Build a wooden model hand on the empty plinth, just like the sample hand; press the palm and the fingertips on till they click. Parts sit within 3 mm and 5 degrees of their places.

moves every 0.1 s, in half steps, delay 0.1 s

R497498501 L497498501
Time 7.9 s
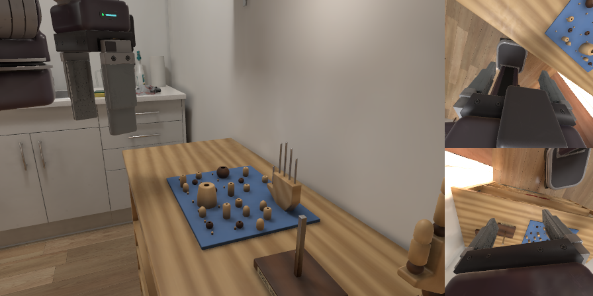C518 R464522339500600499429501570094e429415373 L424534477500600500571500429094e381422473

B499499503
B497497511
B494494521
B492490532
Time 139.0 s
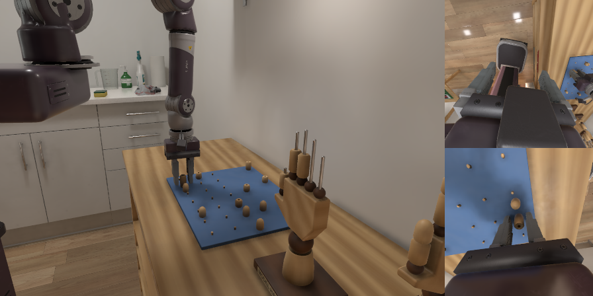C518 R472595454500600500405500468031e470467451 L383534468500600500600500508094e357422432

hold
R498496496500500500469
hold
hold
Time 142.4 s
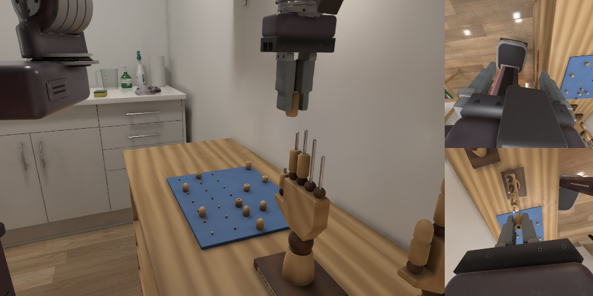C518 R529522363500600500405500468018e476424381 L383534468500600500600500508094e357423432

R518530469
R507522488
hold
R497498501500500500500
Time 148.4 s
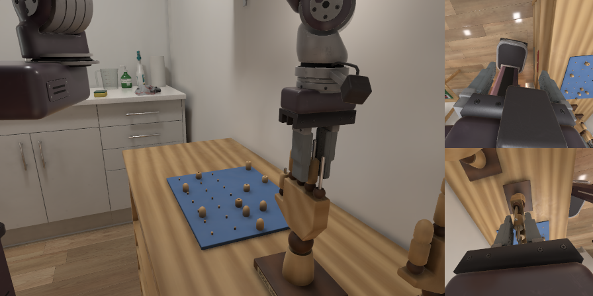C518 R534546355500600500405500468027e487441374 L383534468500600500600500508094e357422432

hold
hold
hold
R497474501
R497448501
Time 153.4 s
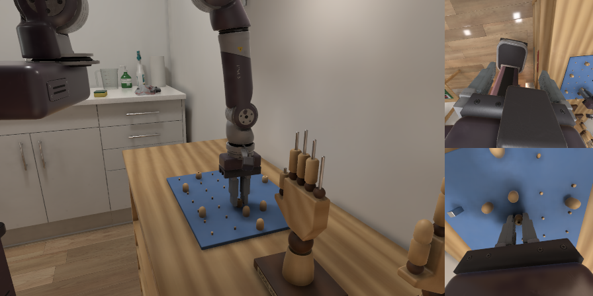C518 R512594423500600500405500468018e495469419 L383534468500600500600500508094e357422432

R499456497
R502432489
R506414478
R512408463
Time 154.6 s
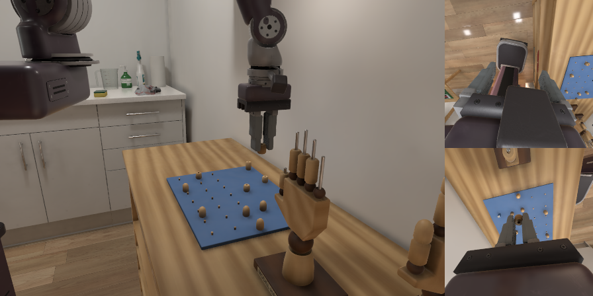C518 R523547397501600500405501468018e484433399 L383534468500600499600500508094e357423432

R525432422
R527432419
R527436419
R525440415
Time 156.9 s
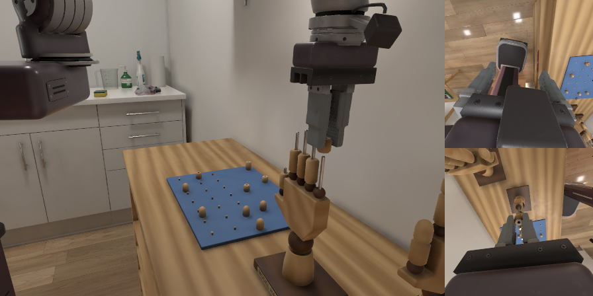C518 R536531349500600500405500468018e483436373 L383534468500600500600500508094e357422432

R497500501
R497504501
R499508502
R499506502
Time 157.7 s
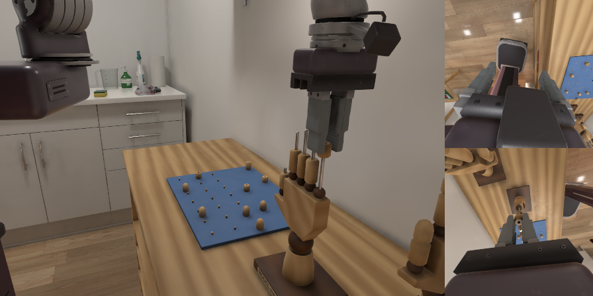C518 R536533349500600500405500468018e484437373 L383534468500600500600500508094e357422432

R498502499
R498504499
hold
hold
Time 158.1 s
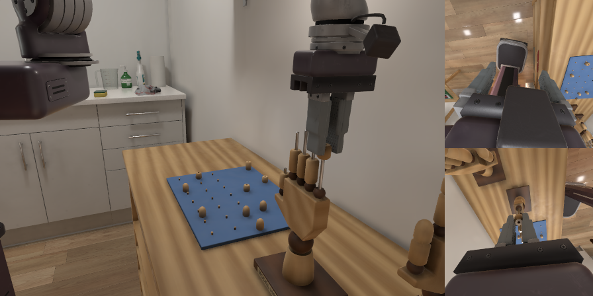C518 R536534349500600500405500468018e484437372 L383534468500600500600500508094e357423432

R499498502
R498500503
hold
R499502502
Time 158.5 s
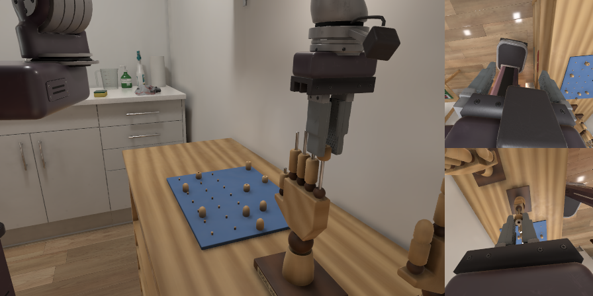C518 R536534349500600499405500468018e484437372 L383534468500600500600500508094e357422432

R499502502
R499504502
R497504501
hold
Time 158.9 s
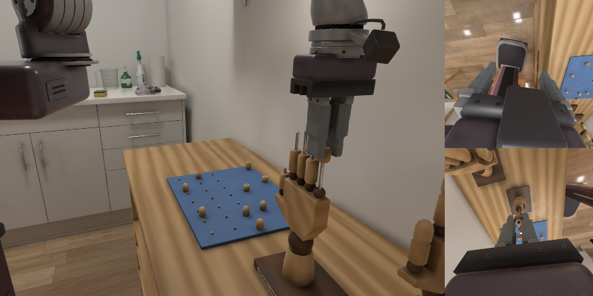C518 R536535349500600499405500468018e484438372 L383534468500600500600500508094e357423432

hold
hold
R499512502
R497528501
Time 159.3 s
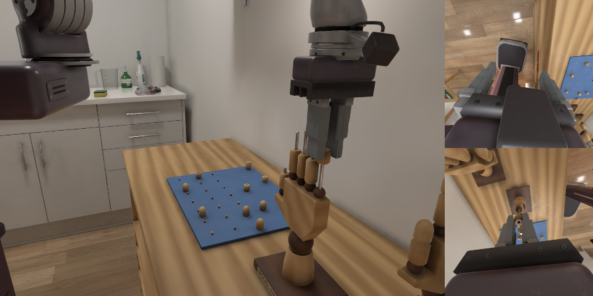C518 R536535349500600500405500468018e484438372 L383534468500600500600500508094e357423432

R497540501
R499542502
R497530501
R497514501500500500514
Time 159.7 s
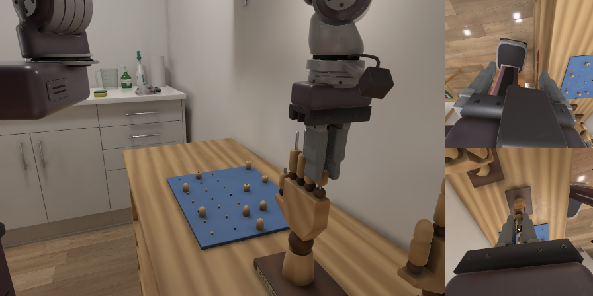C518 R536544349500600500405500468018e487443371 L383534468500600500600500508094e357423432

R497504501500500500509
hold
hold
hold
hold
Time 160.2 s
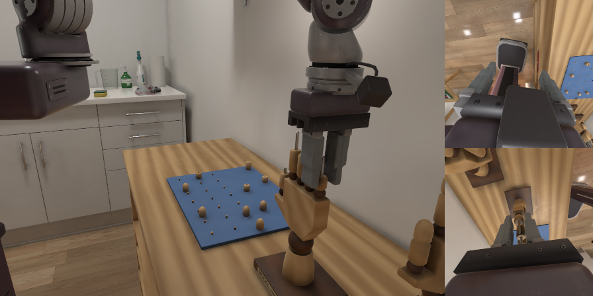C518 R536546349500600500405500468027e487444371 L383534468500600500600500508094e357422432

R497478501
R499454502
R497428505
R495416513500502500500
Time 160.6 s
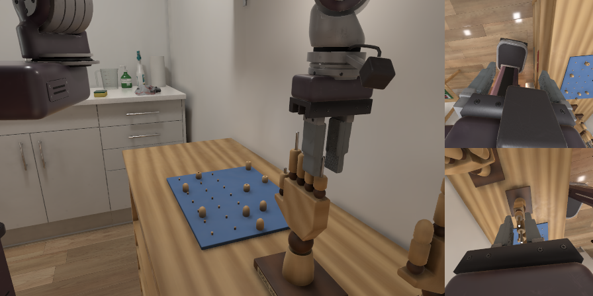C518 R537539349500600500405500468027e486441372 L383534468500600500600500508094e357422432

R484430539500506500500
R474458568502508501500
R470492587502510501500
R467518595501510503504
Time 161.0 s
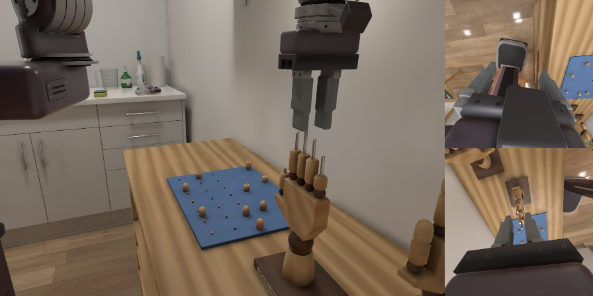C518 R533527360501600500404501472027e480430378 L383534468500600500600500508094e357422432

R467536595501510503500
R468546593500510500500
R470554587500510500500
R470560582502510501500
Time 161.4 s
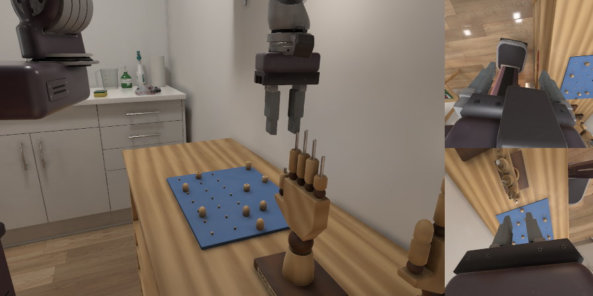C518 R527536380500600499402500480031e479427388 L383534468500600500600500508094e357423432

R472568579502512501500
R474572575501512498500
R474576571501510498500
R475578566500510500500
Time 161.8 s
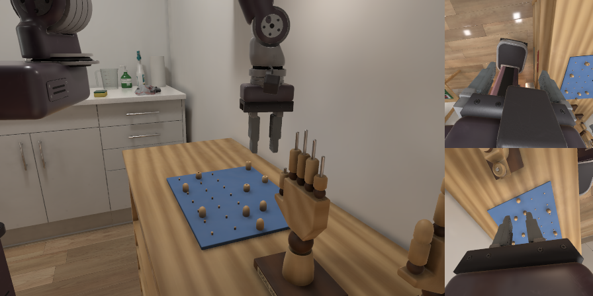C518 R522551397500600499401500488031e484433397 L383534468500600500600500508094e357422432

R478582561501510498500e538556541 Le500500500
R479586555503510499500
R483592544503510499500
R487592534501510498500
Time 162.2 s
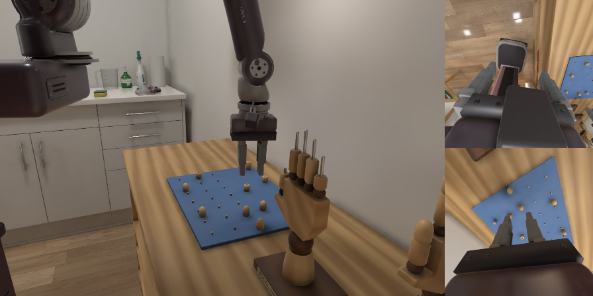C518 R517570409499600500400499496031e491445406 L383534468500600500600500508094e357422432

R489576522
R492556509
R496528502
R498508499
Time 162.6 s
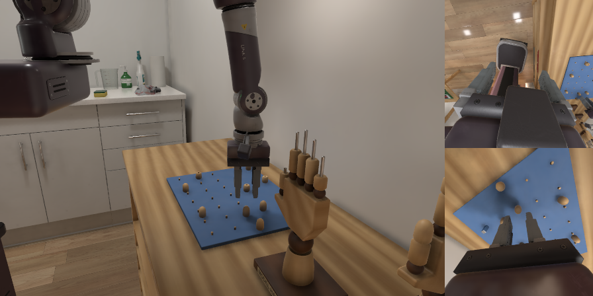C518 R516585414500600500400500499031e496460410 L383534468500600500600500508094e357422432

hold
hold
hold
hold
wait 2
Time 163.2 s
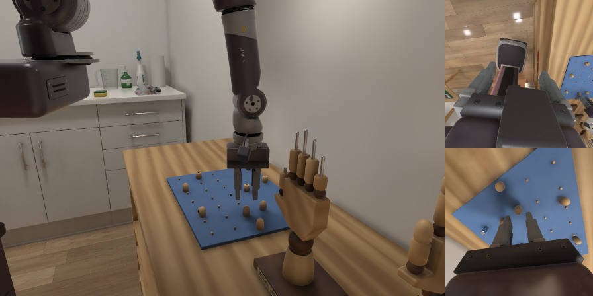C518 R516585414500600500400500499031e496461410 L383534468500600500600500508094e357423432

hold
R499516497
R499532497
R499540497
R498536499
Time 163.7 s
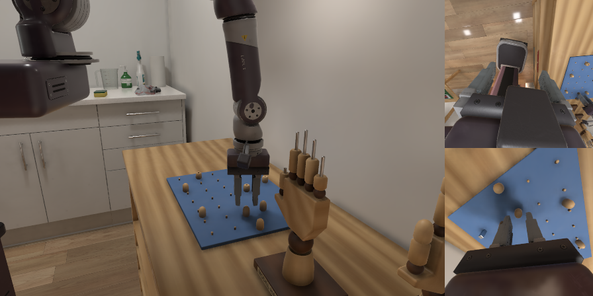C518 R516590413500600500400500499031e497465410 L383534468500600500600500508094e357423432

R498522499
hold
hold
R498496499500500500469
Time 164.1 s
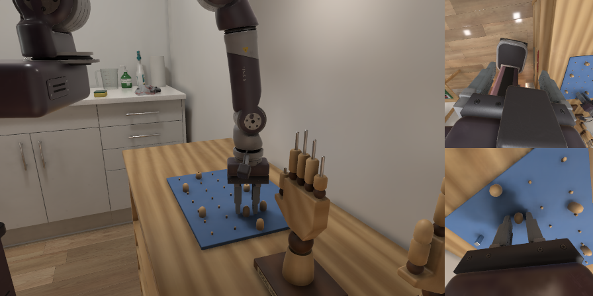C518 R516595413500600500400500499031e497470410 L383534468500600500600500508094e357422432

hold
hold
hold
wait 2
R498476499
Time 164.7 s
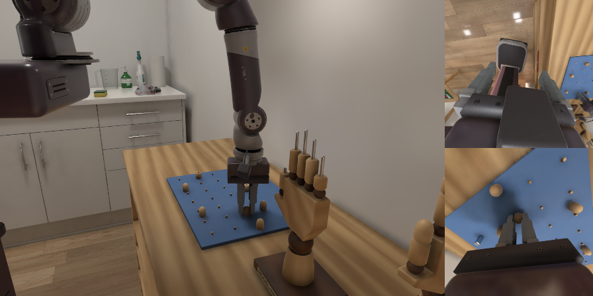C518 R516594413500600500400500499017e497470410 L383534468500600500600500508094e357423432

R499452497
R501426487
R505408473
R508402458
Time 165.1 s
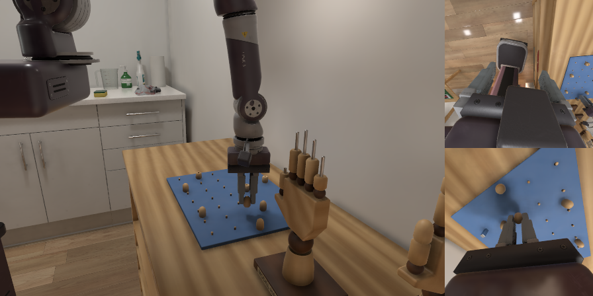C518 R517585412501600500400501499017e496461409 L383534468500600499600500508094e357423432

R513404447
R518410438
R520414431
R520420426
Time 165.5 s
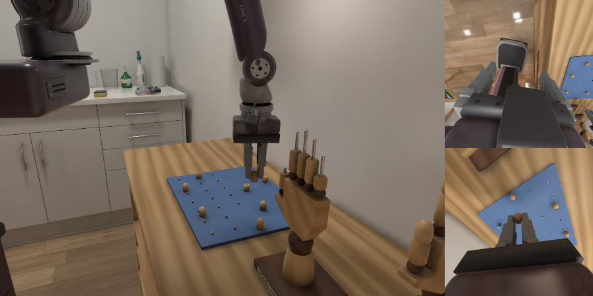C518 R520565401501600500400501499017e490443400 L383534468500600499600500508094e357423432

R523424423
R526432418
R527444416
R523468430
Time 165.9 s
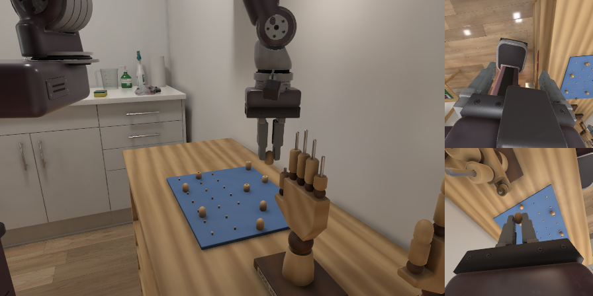C518 R525548385500600500400500499017e485434390 L383534468500600500600500508094e357423432

R517490452
R508500475
hold
hold
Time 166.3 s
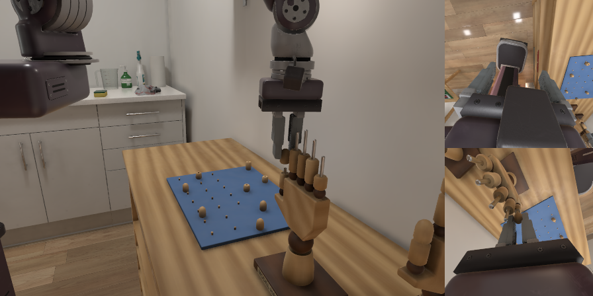C518 R529545374500600500400500499017e485434384 L383534468500600500600500508094e357423432

hold
hold
hold
R500504500
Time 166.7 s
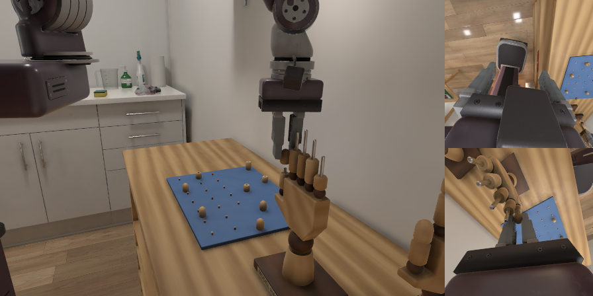C518 R529545374500600500400500499017e485434384 L383534468500600500600500508094e357423432

R500508500
R499508502
R499506502
R497504501
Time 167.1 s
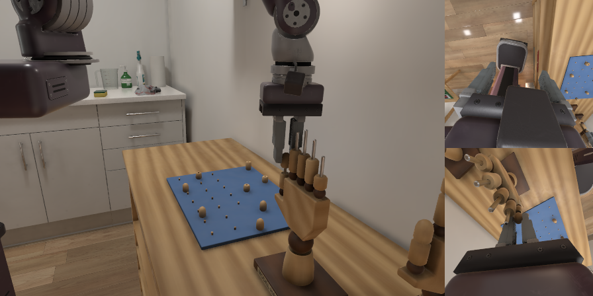C518 R529547374500600500400500499017e486435384 L383534468500600500600500508094e357423432

R497502501
hold
R498500499
R497500498
R497500498
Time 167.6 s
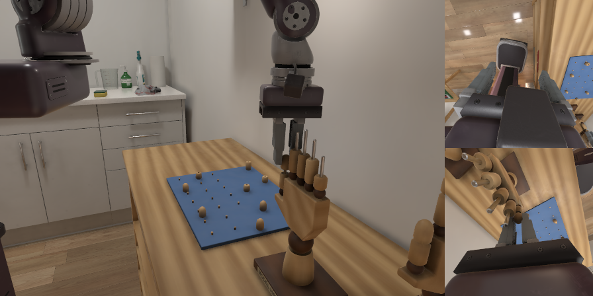C518 R529547374500600500400500499017e486436384 L383534468500600500600500508094e357423432

hold
R497500501
R499500502
R498500503
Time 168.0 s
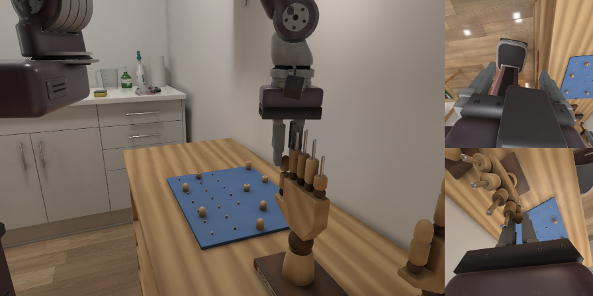C518 R529548374500600500400500499017e486436384 L383534468500600500600500508094e357423432

R499502502
R497506501
R498508499
R498506499
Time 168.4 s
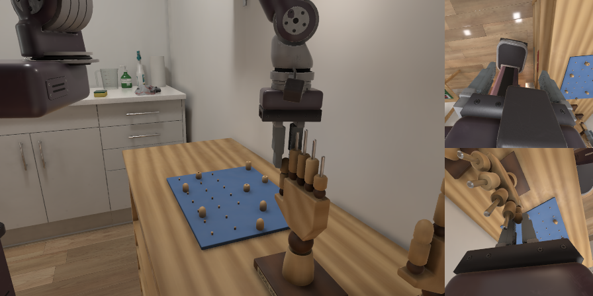C518 R529549374500600500400500499017e487437384 L383534468500600500600500508094e357423432

R497504501
R497506501
hold
R498498499
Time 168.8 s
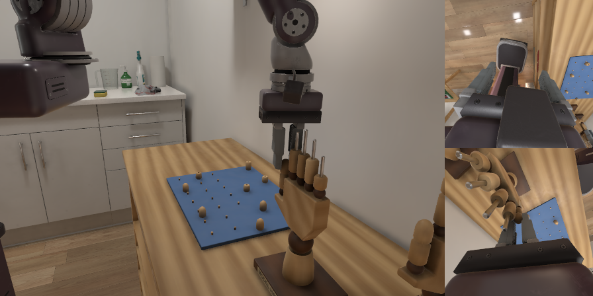C518 R529549374500600500400500499017e487437384 L383534468500600500600500508094e357423432

hold
hold
hold
hold
hold
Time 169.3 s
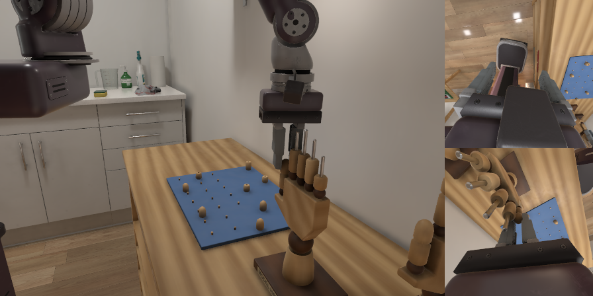C518 R529549374500600500400500499017e487437384 L383534468500600500600500508094e357423432

R497498501
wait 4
R496496502
hold
hold
hold
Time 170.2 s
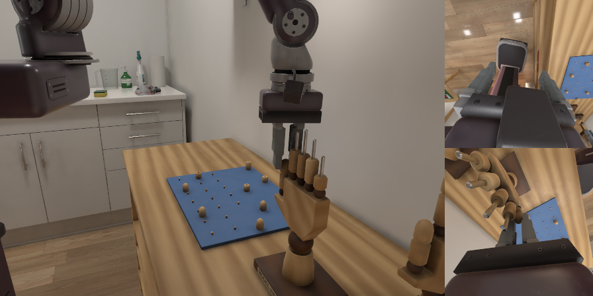C518 R529549374500600500400500499017e487437384 L383534468500600500600500508094e357423432

R497498501
hold
hold
hold
R496498502500500500515
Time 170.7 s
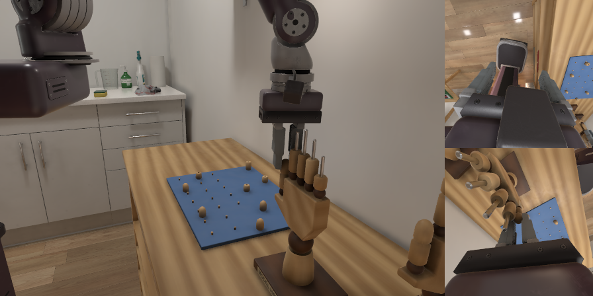C518 R529549374500600500400500499017e487437384 L383534468500600500600500508094e357422432

R496494502502500501509
R497478501
R498468503
R493486524
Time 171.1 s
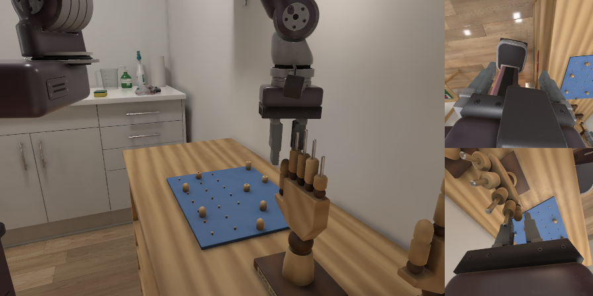C518 R529547374500600500400500499026e486436384 L383534468500600500600500508094e357423432

R490510548
R488528572
R485538591
R483544599501498498505
